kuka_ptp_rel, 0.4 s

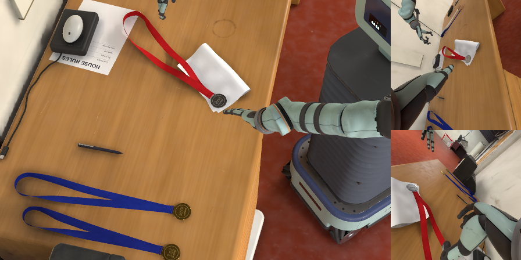R joints 25 91 -21 84 134 -66 -25, 486 -498 945, -1 0 -100, 82 57 0, 37, tips 13 5 95, 13 74 96, 5 37 62. L joints 117 35 -119 95 107 -16 -12, 524 -23 914, 31 8 -95, -6 100 7, 25, tips 47 -87 63, 23 -121 81, 3 -129 86. Torso joints 229. Camera 953 576 2253, -21 -45 -87, -85 52 -6

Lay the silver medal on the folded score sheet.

END
